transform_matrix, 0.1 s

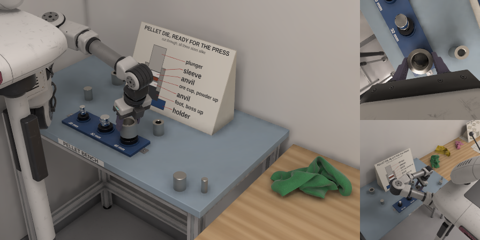R 553 -56 82, 11 37 -92, 97 -25 1, 58. Base. Camera -449 -1058 992, 66 52 -54, 62 -79 0
matrix: 0.231 0.967 0.108 0.553 0.895 -0.255 0.367 -0.056 0.382 0.012 -0.924 0.082; gripper: 0.058
base: 0.000 0.000 0.000

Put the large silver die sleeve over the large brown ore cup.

matrix: 0.231 0.967 0.108 0.553 0.895 -0.255 0.367 -0.057 0.382 0.012 -0.924 0.074; gripper: 0.049
